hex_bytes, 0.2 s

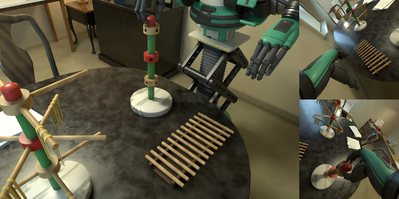R 5 242 778, -1 100 1, -90 0 -43, 35, tips 15 22 124, 24 72 125, 7 72 126, -10 40 64, -22 40 57. L 327 314 562, 0 100 0, 78 0 63, 96, tips 15 12 123, 21 -106 124, 4 -106 125, -13 -107 122, -28 -104 102. Base. Camera 627, 0 61 79, 100 0 0

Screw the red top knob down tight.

8008008007EB7F4340A0C800800800800800800800800800800800800800800800800800800800800800000800800800800800800800800800800800800800800800800800800
